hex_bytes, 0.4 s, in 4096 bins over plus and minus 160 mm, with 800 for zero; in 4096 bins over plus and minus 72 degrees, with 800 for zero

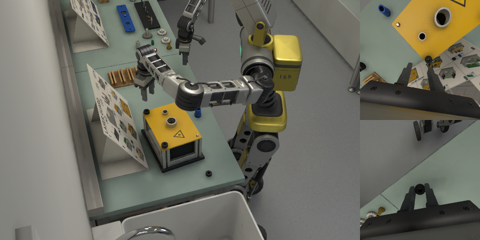R 20 1387 1758, 0 100 0, -11 0 -99, 25. L -135 1264 1378, 0 100 0, -51 0 -86, 40. Base. Camera 1475, 0 72 70, 100 0 0

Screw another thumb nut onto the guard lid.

8037FF7D37FF7FD7F2FD0800800800800800800A3D800800804
